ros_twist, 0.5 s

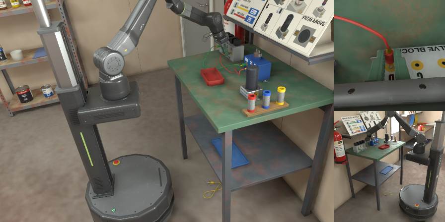R 713 259 917, 33 4 -94, -15 99 -1, 14. Base. Camera 249 -1279 1570, 4 84 -54, 99 -12 -11

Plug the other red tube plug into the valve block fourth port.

twist: {linear: {x: 0.024, y: 0.004, z: 0.002}, angular: {x: 0.00, y: 0.00, z: 0.00}}
gripper: {position: 0.000}
cmd_vel: {linear: {x: 0.000, y: 0.000}, angular: {z: 0.000}}
